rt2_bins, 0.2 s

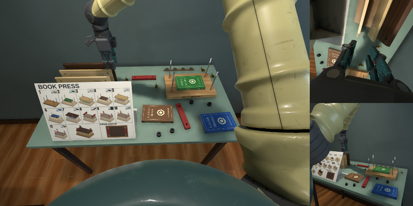R 790 41 252, 0 -1 -100, 97 -22 0, 38. Head -14 52. Camera 123 -19 722, 60 -15 -78, -25 -97 0

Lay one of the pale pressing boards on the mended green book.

0 129 159 127 128 128 128 162 128 128
